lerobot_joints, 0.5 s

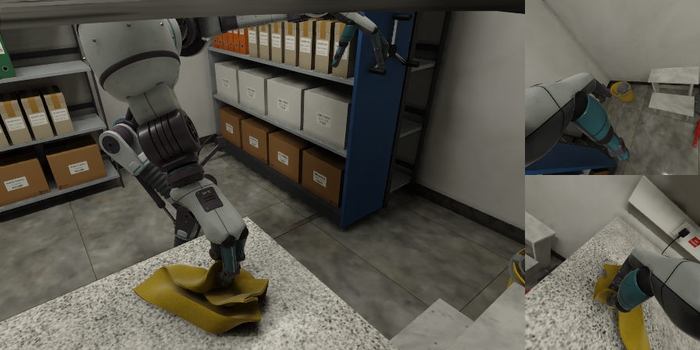R joints 8 131 -44 98 10 -4 145, 510 -835 896, -1 0 -100, 74 -67 -1, 4, tips 19 42 153, 25 65 154, 6 67 155. L joints 126 19 -81 97 61 -92 76, 768 -112 1120, 0 0 -100, -100 0 0, 119, tips 22 14 152, 30 -130 154, 6 -130 154. Torso joints 407. Camera 670 -1273 1339, -17 86 -48, 98 18 -3
{"right_j1.pos": 7.8, "right_j2.pos": 130.5, "right_j3.pos": -44.2, "right_j4.pos": 97.9, "right_j5.pos": 10.4, "right_j6.pos": -3.9, "right_j7.pos": 145.5, "right_grip.pos": 3, "right_thumb_x.pos": 19.0, "right_thumb_y.pos": 41.9, "right_thumb_z.pos": 153.3, "right_index_x.pos": 25.5, "right_index_y.pos": 64.9, "right_index_z.pos": 154.4, "right_middle_x.pos": 5.9, "right_middle_y.pos": 67.0, "right_middle_z.pos": 155.3, "left_j1.pos": 125.7, "left_j2.pos": 18.5, "left_j3.pos": -81.3, "left_j4.pos": 97.2, "left_j5.pos": 60.9, "left_j6.pos": -91.7, "left_j7.pos": 75.9, "left_grip.pos": 100, "left_thumb_x.pos": 21.5, "left_thumb_y.pos": 13.5, "left_thumb_z.pos": 151.9, "left_index_x.pos": 29.9, "left_index_y.pos": -129.7, "left_index_z.pos": 153.6, "left_middle_x.pos": 5.8, "left_middle_y.pos": -130.2, "left_middle_z.pos": 154.5, "t1.pos": 406.9}

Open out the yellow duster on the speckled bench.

{"right_j1.pos": 10.6, "right_j2.pos": 132.9, "right_j3.pos": -45.9, "right_j4.pos": 100.4, "right_j5.pos": 11.1, "right_j6.pos": -3.6, "right_j7.pos": 145.3, "right_grip.pos": 0, "right_thumb_x.pos": 24.9, "right_thumb_y.pos": 74.3, "right_thumb_z.pos": 141.0, "right_index_x.pos": 29.0, "right_index_y.pos": 44.2, "right_index_z.pos": 145.2, "right_middle_x.pos": 6.9, "right_middle_y.pos": 53.9, "right_middle_z.pos": 149.3, "left_j1.pos": 125.7, "left_j2.pos": 18.6, "left_j3.pos": -81.3, "left_j4.pos": 97.3, "left_j5.pos": 60.9, "left_j6.pos": -91.7, "left_j7.pos": 76.0, "left_grip.pos": 100, "left_thumb_x.pos": 21.5, "left_thumb_y.pos": 13.5, "left_thumb_z.pos": 151.9, "left_index_x.pos": 29.9, "left_index_y.pos": -129.7, "left_index_z.pos": 153.6, "left_middle_x.pos": 5.8, "left_middle_y.pos": -130.2, "left_middle_z.pos": 154.5, "t1.pos": 406.8}
